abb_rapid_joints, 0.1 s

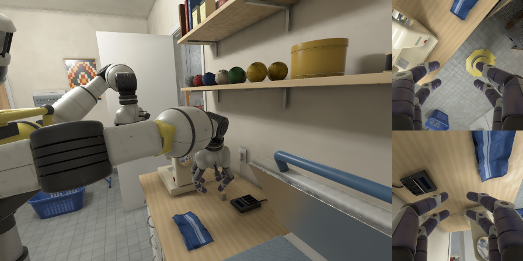R joints 100 7 -104 56 -59 68 46, 871 74 145, 1 40 -92, -100 3 0, 50, tips 29 -38 234, 29 38 235, -29 38 235, -29 -38 234. L joints 136 36 -114 117 -55 79 -54, 518 195 302, 0 0 -100, -57 -82 0, 102, tips 29 63 234, 29 -64 235, -29 -63 235, -29 64 234. Torso joints 584. Camera 713 -764 592, 12 97 -21, 99 -13 -6
T_ROB_R: MoveAbsJ [100.1,7.0,-103.6,56.4,-58.6,68.0,45.7], vmax, fine, tool0;
T_ROB_R: g_MoveTo 50.1;
T_ROB_R: Set_thumb [29.5,-37.7,234.5];
T_ROB_R: Set_index [29.5,38.0,234.5];
T_ROB_R: Set_middle [-29.5,38.3,234.5];
T_ROB_R: Set_ring [-29.5,-38.1,234.3];
T_ROB_L: MoveAbsJ [136.2,35.7,-114.4,117.4,-54.9,79.3,-54.3], vmax, fine, tool0;
T_ROB_L: g_MoveTo 101.5;
T_ROB_L: Set_thumb [29.5,63.4,234.4];
T_ROB_L: Set_index [29.5,-63.8,234.9];
T_ROB_L: Set_middle [-29.5,-63.1,234.7];
T_ROB_L: Set_ring [-29.5,63.6,234.4];
Set_torso [583.7];

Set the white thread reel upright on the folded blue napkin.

T_ROB_R: MoveAbsJ [97.3,4.1,-101.2,48.6,-57.7,64.0,45.3], vmax, fine, tool0;
T_ROB_R: g_MoveTo 50.0;
T_ROB_R: Set_thumb [29.5,-38.3,234.3];
T_ROB_R: Set_index [29.5,38.4,234.4];
T_ROB_R: Set_middle [-29.5,38.6,234.4];
T_ROB_R: Set_ring [-29.5,-38.0,234.3];
T_ROB_L: MoveAbsJ [136.2,35.8,-114.4,117.5,-54.9,79.2,-54.3], vmax, fine, tool0;
T_ROB_L: g_MoveTo 100.8;
T_ROB_L: Set_thumb [29.5,63.6,234.3];
T_ROB_L: Set_index [29.5,-64.0,234.9];
T_ROB_L: Set_ring [-29.5,63.4,234.3];
